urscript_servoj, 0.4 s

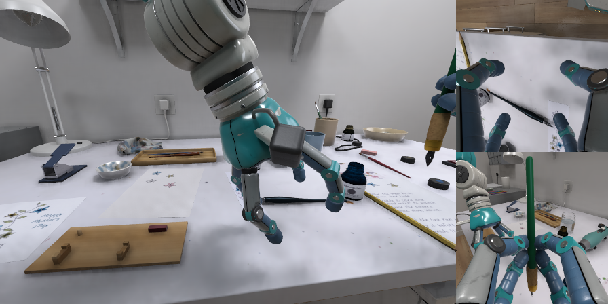R joints 9 49 6 127 -68 48 -87, 416 -217 945, 41 91 -5, 62 -31 -72, 11, tips 0 -12 122, 11 0 122, 0 12 123, -13 0 123. L joints 139 20 -132 115 5 1 174, 381 -42 817, 11 -46 -88, -84 43 -33, 84, tips 0 49 123, 48 0 123, 0 -48 123, -48 0 123. Torso joints 307. Base. Head 6 17. Camera 171 10 941, 95 10 -29, 11 -99 0
servoj([0.1587, 0.8534, 0.1119, 2.2139, -1.1871, 0.8354, -1.5178]) # right
rq_move(232) # right
set_thumb([0.000, -0.012, 0.122]) # right
set_index([0.011, 0.000, 0.122]) # right
set_middle([0.000, 0.012, 0.123]) # right
set_ring([-0.013, 0.000, 0.123]) # right
servoj([2.4313, 0.3563, -2.3009, 2.0013, 0.0858, 0.0190, 3.0304]) # left
rq_move(85) # left
set_thumb([0.000, 0.049, 0.123]) # left
set_index([0.048, 0.000, 0.123]) # left
set_middle([0.000, -0.048, 0.123]) # left
set_ring([-0.048, 0.000, 0.123]) # left
set_torso([0.307])
set_base([0.000, 0.000, 0.0000])
set_head([0.1062, 0.2974])

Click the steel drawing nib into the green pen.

servoj([0.1522, 0.8542, 0.1170, 2.2215, -1.1860, 0.8345, -1.5171]) # right
rq_move(255) # right
set_thumb([0.000, 0.001, 0.115]) # right
set_index([-0.010, 0.004, 0.109]) # right
set_middle([-0.001, -0.010, 0.109]) # right
set_ring([0.009, 0.004, 0.109]) # right
servoj([2.4356, 0.3591, -2.3003, 2.0103, 0.0863, 0.0133, 3.0303]) # left
set_base([0.083, -0.001, 0.0779])
set_head([0.1049, 0.2978])
